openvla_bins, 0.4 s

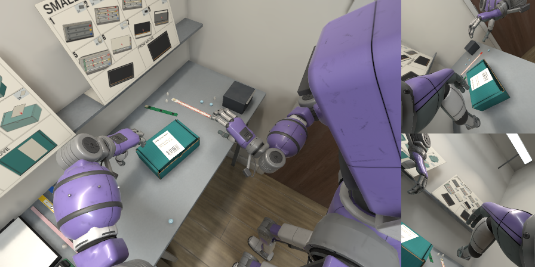R 61 -31 746, -60 -27 75, -38 -73 -57, 59, tips 15 10 125, 21 84 126, 4 84 126, -13 84 122. L -223 64 672, -15 43 89, -57 70 -43, 70, tips 15 -4 124, 21 -89 125, 4 -89 126, -12 -90 121. Base. Camera 1620, 0 -56 -83

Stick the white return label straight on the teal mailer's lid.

128 128 128 128 128 128 158 128 128 128 128 128 128 128 128 128 128 128 128 126 130 125 128 127 127 186 128 128 128 128 128 128 128 128 128 128 128 128 128 128 128
